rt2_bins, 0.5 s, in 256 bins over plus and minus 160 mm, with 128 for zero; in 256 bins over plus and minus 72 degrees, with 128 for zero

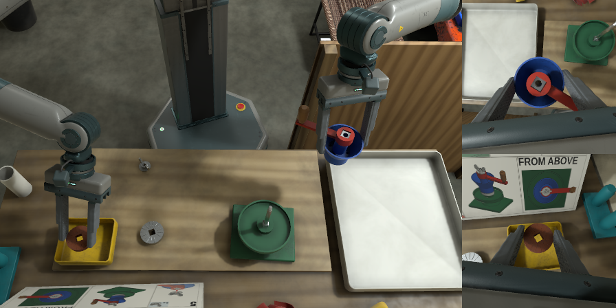R 595 -486 96, 52 -34 -78, -55 -84 0, 57. L 631 136 233, 35 -5 -93, -15 -99 0, 90. Base. Camera 953 -262 958, -45 19 -87, 34 94 2

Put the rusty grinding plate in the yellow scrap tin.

0 125 128 99 128 128 128 176 128 128 128 128 128 128 96 128 128 128
